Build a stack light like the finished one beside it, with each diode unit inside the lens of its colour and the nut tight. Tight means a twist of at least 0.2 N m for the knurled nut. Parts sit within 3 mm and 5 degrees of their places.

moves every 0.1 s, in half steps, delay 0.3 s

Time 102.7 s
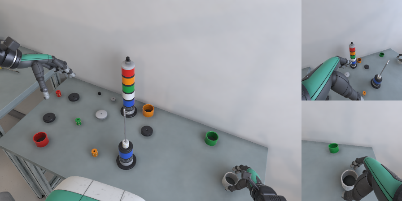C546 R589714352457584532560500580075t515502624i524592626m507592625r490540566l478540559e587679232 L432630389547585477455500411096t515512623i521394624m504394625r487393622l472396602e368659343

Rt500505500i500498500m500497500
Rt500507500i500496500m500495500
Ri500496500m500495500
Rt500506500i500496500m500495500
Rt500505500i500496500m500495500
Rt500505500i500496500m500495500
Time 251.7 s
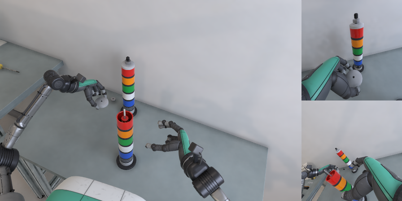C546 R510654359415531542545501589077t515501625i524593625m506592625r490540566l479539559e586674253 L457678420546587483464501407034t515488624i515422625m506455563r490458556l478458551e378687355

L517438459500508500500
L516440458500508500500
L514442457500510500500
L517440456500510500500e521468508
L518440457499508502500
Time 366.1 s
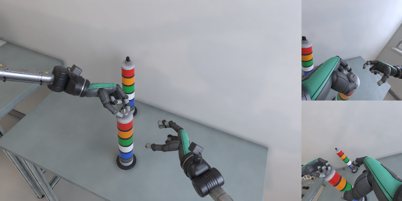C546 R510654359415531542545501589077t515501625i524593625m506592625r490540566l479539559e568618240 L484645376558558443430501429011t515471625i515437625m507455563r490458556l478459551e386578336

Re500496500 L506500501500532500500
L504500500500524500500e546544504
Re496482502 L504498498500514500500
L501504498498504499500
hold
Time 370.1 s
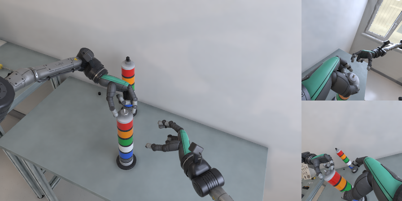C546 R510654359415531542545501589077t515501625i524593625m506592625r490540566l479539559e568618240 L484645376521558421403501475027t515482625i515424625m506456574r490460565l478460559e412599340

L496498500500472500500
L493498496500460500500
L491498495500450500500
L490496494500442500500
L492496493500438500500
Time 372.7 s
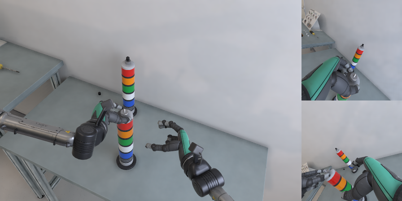C546 R510654359415531542545501589077t515501625i524593625m506592625r490540566l479539559e568617241 L484645374567558548558501418027t515482625i515424625m506456574r490460566l479461559e384605337

hold
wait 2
Lt500494500i500505500
hold
Lt500494500i500505500
Lt500495500i500505500
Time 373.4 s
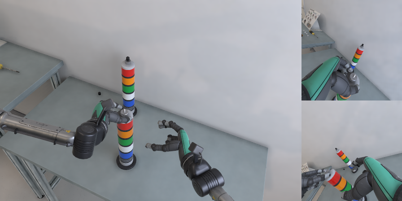C546 R510654359415531542545501589077t515501625i524593625m506592625r490540566l479539559e568617241 L484645374567557548558501418027t515482625i515424625m506456574r490460566l479461559e384605337

Lt500495500i500505500
Lt500495500i500505500
Lt500494500i500505500
Lt499495500i499500500
Lt499497499i500504499
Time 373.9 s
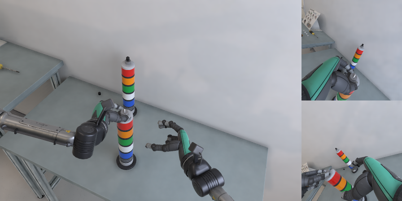C546 R510654359415531542545501589077t515501625i524593625m506592625r490540566l479539559e568617241 L484645374567557548558501418014t516473625i515432625m506456574r490460566l479461559e384605337

Lt501490497i502512497m500500498r500500498l500499499
Lt502483494i503519494m500500497r500500497l501500497
Lt502480493i503520493m500500497r500500497l501499497
L500498500500504500500t502479493i503521493m500500497r500500497e492512498
L500498500500512500500i503520493m500500497r500500497l500500498e477518491
L497498501500522500500t502480493m500500497l500500498
L498498503500530500500m500500497r500500497l500500498
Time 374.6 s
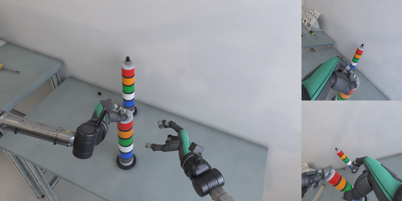C546 R510654359415531542545501589077t515501625i524593625m506592625r490540566l479539559e568617241 L484645374567557548558501418009t516470624i515435625m507456572r490460563l479461557e384605337

L497500505500538500500
L497500505500544500500m500500497r500499497l500499498
L496500507500548500500
L496500507500548500500m500500497l500499498
L499500506500548500500
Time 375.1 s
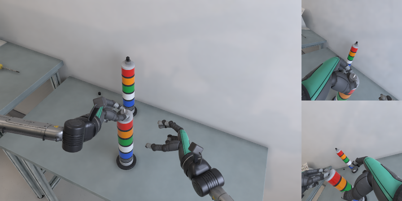C546 R510654359415531542545501589077t515501625i524593625m506592625r490540566l479539559e568617240 L484645375574558535543501410009t515470624i515435625m507456568r490460560l479460554e374606333

L499502506498548499500m500499498r500499499l500499499
L499502506498548499500
L501500505500544500500e504452505
Re500500500 L505500503500540500500r499498499
L507500500498534499500
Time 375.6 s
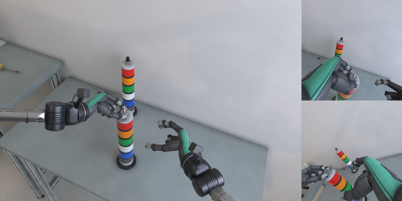C546 R510654359415531542545501589077t515501625i524593625m506592625r490540566l479539559e568617240 L484646375581558498497500400009t516469624i515435625m507456564r490459557l478459551e364602328

L504500505501526498500e558394521
L502496508502524501500e561404515
Re500500500 L503496507501526503500e551444512
L504498505499534502500e548476513
L506498506499544502500
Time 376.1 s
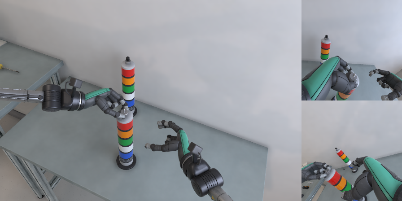C546 R510654359415531542545501589077t515501625i524593625m506592625r490540566l479539559e568617241 L484646375577557471464501407009t516469624i515435625m507455563r490457556l478458551e370584331

L506498506499548502500e555508521
L507498504499548502500e551526524
L509498505500548500500e553540525
Re499496502 L510498503500548500500e559550522
L508498502500544500500e561554518
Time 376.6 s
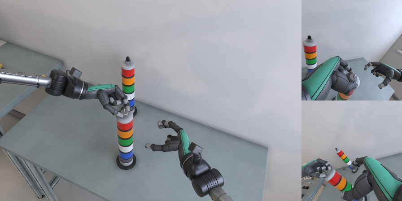C546 R510654359415531542545501589077t515501625i524593625m506592625r490540566l479539559e568618240 L484645376563558448436501423010t516471624i515436625m507455563r489457556l478458551e384577335

Re501510498 L508502502499540502500e559558514
L506498501500532500500
L504502500498524499500e545544506
Re500498500 L503496499500514500500
hold
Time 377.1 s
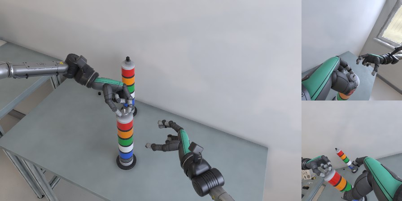C546 R511653360415530543545500589077t515501625i524593625m506592625r490540566l479539559e567616241 L484645376536558427410501456010t515471624i515436625m507455563r489457556l478458551e398588340

hold
L501500498
hold
L503498499500506500500
L504498500500510500500
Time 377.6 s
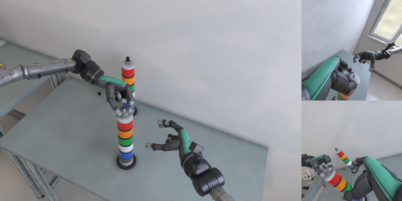C546 R511654359415531542545501589077t515501625i524593625m506592625r490540566l479539559e568617241 L484645376528558423406501466010t515471624i515436625m507455563r489457556l478458551e405593340

L504498500500514500500
L503498499500514500500
L503498499
hold
hold
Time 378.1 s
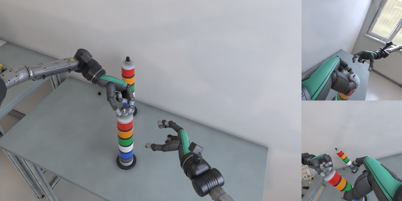C546 R510654359415531542545501589077t515501625i524593625m506592625r490540566l479539559e568617240 L484645376524558422404501471010t516471624i515436625m507455563r489457556l478458551e410596340

Lt500484495i502514496
Lt500495499i501505499
Lt500501500i500499500
Lt500501500i500499500
Lt500501500i500498500
Lt500501500i500498500
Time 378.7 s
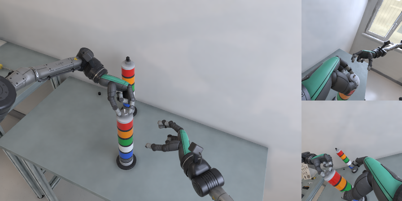C546 R510654359415531542545501589077t515501625i524593625m506592625r490540566l479539559e568617240 L484645376521558421403501475012t516472625i515436625m507455563r489457556l478458551e413598339

Lt501506500i500494500m500500502r500501501l500501501
Lt500511499i500491500m500501506r500501502l500500503
Lt500508499r500502506l501502505
Li500495500m499500506r500501504l501501503
Lt499500500m499500506r500501507l501502505
hold
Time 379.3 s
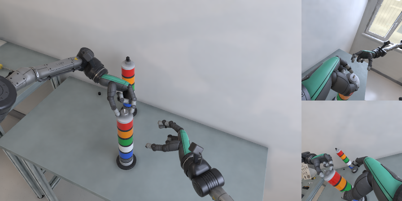C546 R511654359415531542545501589077t515501625i524593625m506592625r490540566l479539559e568617240 L485645376521558421403501475022t516479625i515429625m507456565r490458557l478459552e413598339

Lr500501503
Lr500500501l500500501
Ll500500501
hold
hold
hold
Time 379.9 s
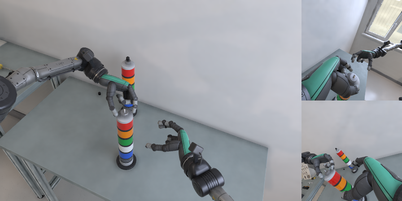C546 R510654359415531542545501589077t515501625i524593625m506592625r490540566l479539559e568617240 L485645376521558421403501475028t515483624i515424625m506456574r490460565l479461559e413598339

hold
hold
L498498499
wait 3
L498500499500490500500
L498500499500476500500
L494498499500462500500
L490498497500454500500
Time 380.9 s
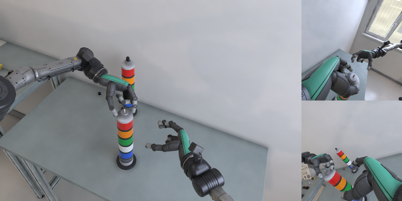C546 R511654359415531542545501589077t515501625i524593625m506592625r490540566l479539559e568617240 L484645376521558421403501474028t515483624i515424625m506456574r490460566l479461560e413598339

L490496494500446500500
L491496492500440500500
L492496493500436500500
L493498491500436500500
L495500490500438500500
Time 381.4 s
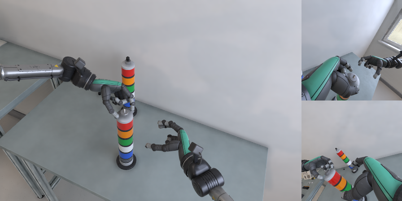C546 R510654359415531542545501589077t515501625i524593625m506592625r490540566l479539559e568617241 L484645376546557432417500444028t515483624i515424625m506456574r490460566l479461560e390588339

L496500491503438499500
L498500492502438501500e462514482
L499502490500438500500
L498508487499438502500e481558496
Re499488502 L500498493500436500500e501554505
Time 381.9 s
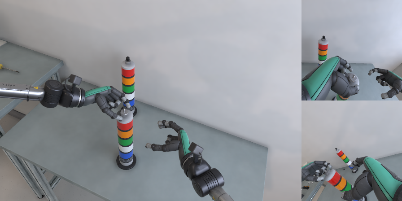C546 R510654359415531542545501589077t515501625i524593625m506592625r490540566l479539559e568617240 L484644375577557473466501406028t515483624i515424625m506456574r490460566l479461560e370583332

L501504491499436502500
L504492493503438499500e550534525
L506508490502442501500e560550529
L507502492500448500500e563554524
Re498502499 L508502495500458500500e557548518
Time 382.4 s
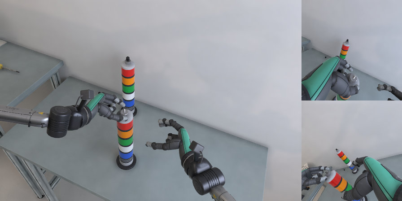C546 R510653359415531542545500589077t515501625i524593625m506592625r490540566l479539559e568617240 L483644375580558518522500402028t515483624i515424625m506456574r490460566l479461560e368594332

L505502499501468498500
L503502499501482498500e529524506
hold
L500500500
hold
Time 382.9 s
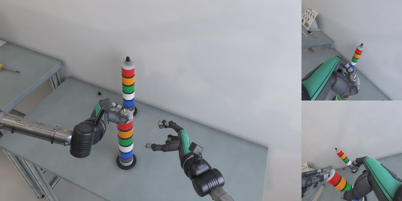C546 R511654359415531542545501589077t515501625i524593625m506592625r490540566l479539559e568617241 L483645374568558546556500417028t515483624i515424625m506456574r490460566l479461560e382605336

hold
hold
L502500501
hold
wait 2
Lt500495500i500504500
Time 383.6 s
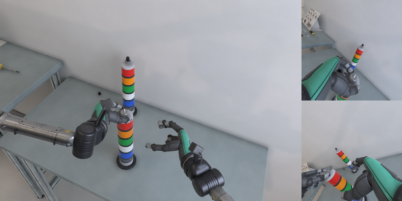C546 R511654359415531542545501589077t515501625i524593625m506592625r490540566l479539559e568617241 L484645374567557548558500418028t515483624i515424625m506456574r490460566l479461560e383606337

hold
Li500504500
Lt501496500i500504500m500500501
Li500504500
Lt500497500i500504500
Lt500497500i500504500
Lt500496500i500504500
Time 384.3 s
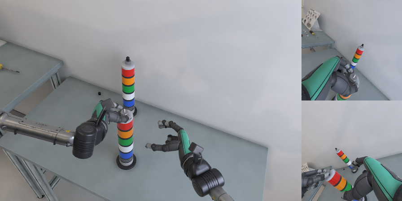C546 R510654359415531542545501589077t515501625i524593625m506592625r490540566l479539559e568617241 L484645374567557548558500418021t515478624i515427625m506456574r490460566l479461560e383606337

Lt500496500i500504500
Lt500496500i500504500
Lt500496500i500499500
Lt500496499i500505499
Lt501488496i502514496m500500497r500500498l500499498
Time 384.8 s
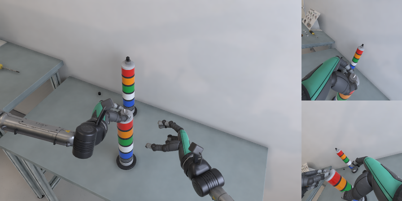C546 R510654359415531542545501589077t515501625i524593625m506592625r490540566l479539559e568617241 L484645374567557548558500418013t515473624i516433625m506456574r490460566l479461560e383606337

Lt502480493i503522492r500500497l501500497
L500500500500504500500t502479493i503522492m500500497l501499497
L500500500500512500500t502479493m500500497r500500497l501499497e479512492
L497500501500522500500m500500497r500500497
L496500502500530500500m500500497l500500498
L496498502500536500500t501479493m500500497r500499497l500500498
L497500505500542500500
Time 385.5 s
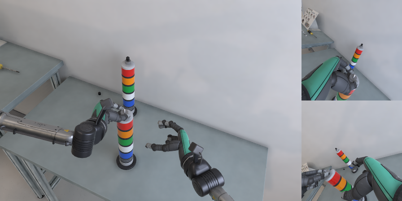C546 R511654359415531542545501589077t515501625i524593625m506592625r490540566l479539559e568617241 L484645375568557546556500417009t515470624i515435625m506456571r490460563l479460557e382607336

L497500505500546500500m500500497r500499497l500499498
L497500505500546500500
L497500505500546500500m500500497r500499498l500499498
L499500506500546500500
L500500504500544500500
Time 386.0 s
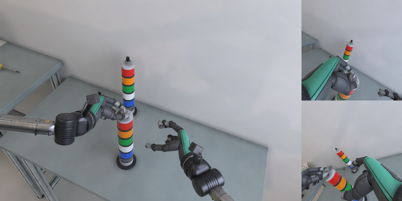C546 R510654359415531542545501589077t515501625i524593625m506592625r490540566l479539559e568618240 L484645375579558520525501403010t516470624i515436625m506456566r490459558l479459553e369605331

L501502505500542500500t500478492m500499499r500499499
L502500504498536499500e506460506
L501500503498528499500
L501498503500518500500
hold
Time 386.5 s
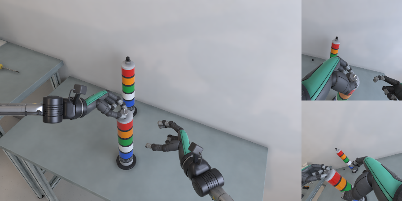C546 R510654359415531542545501589077t515501625i524593625m506592625r490540566l479539559e568618240 L484645375581558488485501401010t517470624i515436625m506456563r490458556l478458551e363601328

hold
hold
hold
hold
hold
Lt499478492
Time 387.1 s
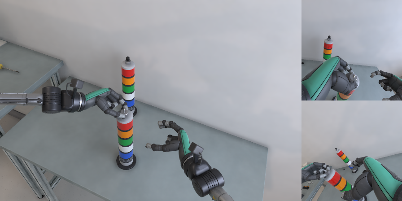C546 R511654359415531542545501589077t515501625i524593625m506592625r490540566l479539559e568617241 L484645375579557477472500404010t516470624i515436625m506455563r490457556l478458551e365593330

hold
hold
L502500497500506500500
L502500497500512500500
L506502494500516500500
L501500498500514500500
L497498501
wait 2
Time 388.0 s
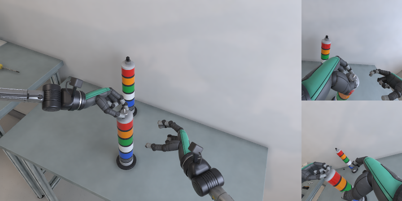C546 R510654359415531542545501589077t515501625i524593625m506592625r490540566l479539559e568617241 L484645375577557472466501406009t515470624i515435625m506455563r490457556l478458551e369585331

hold
L501498503500508500500e511492502
L501498503500516500500e520486505
L502498504500524500500e530486509
L504498505502534501500e538490514
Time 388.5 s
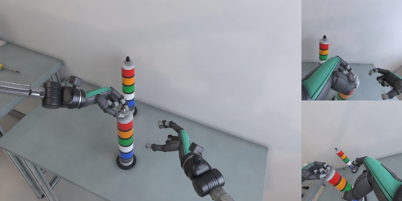C546 R511654359415531542545501589077t515501625i524593625m506592625r490540566l479539559e568617241 L484645375576557470463500407009t515470624i515435625m506455563r490457556l478458551e373578332

L504500505500542500500e547500519
Re500498500 L504498505500548500500e553512520
L506500506500552500500e557530522
L508500507500552500500e560546524
Re500498500 L507498504500548500500e559552522
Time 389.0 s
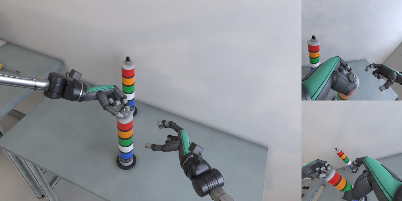C546 R510654359415531542545501589077t515501625i524593625m506592625r490540566l479539559e568617241 L484645376566558452441501419010t515470624i515436625m506455563r490457556l478458551e381576334

L508498502500544500500e562554516
Re500506500 L506502501500538500500
L504498500500530500500e552546506
Re501504498 L504500500500520500500
hold
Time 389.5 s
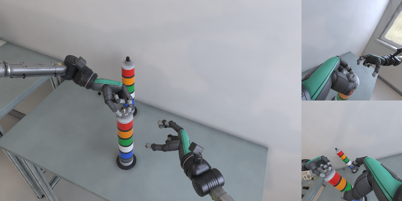C546 R510655359415531542545501589077t515501625i524593625m506592625r490540566l479539559e568617241 L484645376539558428412500452010t515471624i515436624m506455563r490457556l478458551e397587339

hold
hold
hold
L501500498499506497500
L503500499500512500500
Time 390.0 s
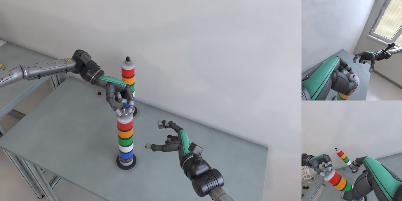C546 R510654359415531542545501589077t515501625i524593625m506592625r490540566l479539559e568617240 L484645376528558423406500466010t516471624i515436624m506455563r490457556l478458551e404594340

L503500499500514500500
L503500499500512500500
L503500499500508500500
hold
L500500500500502500500t498478492
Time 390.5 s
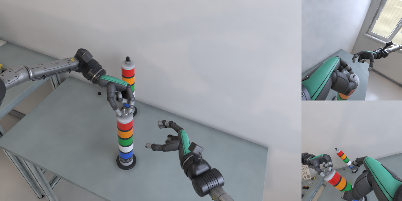C546 R510654359415531542545501589077t515501625i524593625m506592625r490540566l479539559e568617240 L484645376524558422404500471010t516471624i515436624m506455563r490457556l478458551e409597340

hold
hold
Lt499483495i503515496
Lt499494499i501505499
Lt500501500i500499500
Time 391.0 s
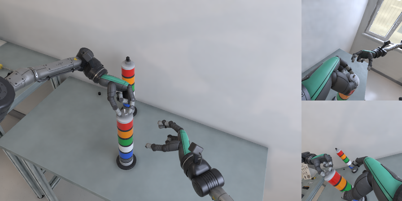C546 R510654359415531542545501589077t515501625i524593625m506592625r490540566l479539559e568617240 L484645376521558421403500475010t516471624i515436624m506455563r490457556l478458551e412598339

L501500498t500501500
Lt500501500i500498500
Lt500502500i500498500
Lt500506499i500494500m500500502r500501501l500501501
Lt499510499i500491500m500501506r500501502l501502503
Lt499507500m500502507r500502506l500502505
Lm500501507r500501504l500501503
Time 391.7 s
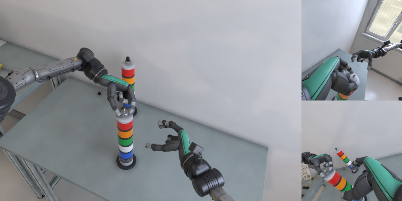C546 R510654359415531542545501589077t515501625i524593625m506592625r490540566l479539559e568617241 L484645376521558421403500475015t516474624i515433625m506455563r490457556l478458551e413598339

Li500498501m500500505l500500502
Lm500499504r500502503l501500502
hold
Lr500501503l500500502
Ll500500502
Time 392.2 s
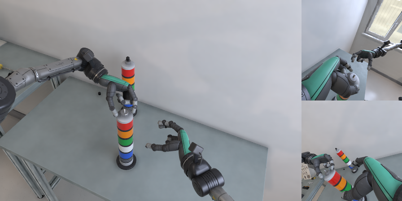C546 R510654359415531542545501589077t515501625i524593625m506592625r490540566l479539559e568617241 L484645376521558421403500475027t515482624i515424625m506457572r490459561l478461556e413599339

L500498500500498500500r500499501
L498500499500492500500r500499501l500500502
L498500499500484500500r500499501
L496498500500474500500e422472502
Re500500500 L494498499500464500500
L490500497500458500500e404470489
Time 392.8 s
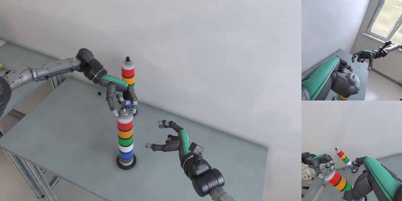C546 R511654359415531542545501589077t515501625i524593625m506592625r490540566l479539559e568617241 L485646376523558422404500471028t515482624i515424626m506456574r490460565l479461559e411597340

L493488496501456498500
L491506492500458500500
L496500495500462500500
L497500498500468500500
L499498497500476500500
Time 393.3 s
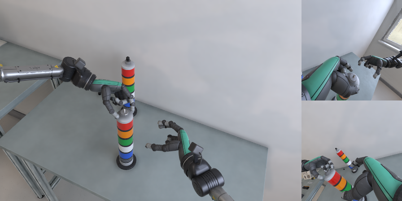C546 R510654359415531542545501589077t515501625i524593625m506592625r490540566l479539559e568617241 L484645376548557434419500441028t515482624i515424626m506456574r490460566l478461560e389590339

L498500499502488501500
L498500499502496501500
hold
hold
Lt500497500i500504500
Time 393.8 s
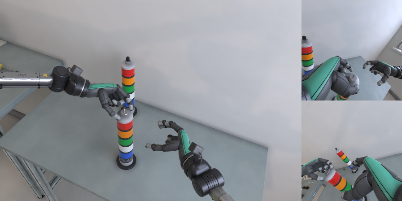C546 R510654359415531542545501589077t515501625i524593625m506592625r490540566l479539559e568617240 L484645376561558446434500425028t515482624i515424626m506456574r490460566l478461560e378587335

Lt500495500i500506500
Li500506500
Lt500496500i500506500
Lt500496500i500506500
Lt500496500i500506500
Lt500496500i500507500
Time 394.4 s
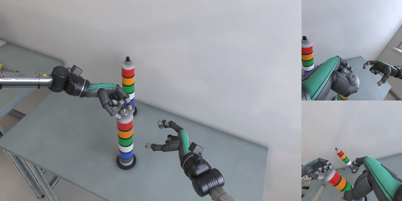C546 R510654359415531542545501589077t515501625i524593625m506592625r490540566l479539559e568617240 L484645376561558446434501425021t515478624i515429626m506456574r490460566l478461560e378586335

Lt500496500i500502499
Lt500496500
Lt500499500i500505499
Lt501490497i502516496m500501499r500500499l501500499
Lt502480493i504526491m500500497r500500497l501500497
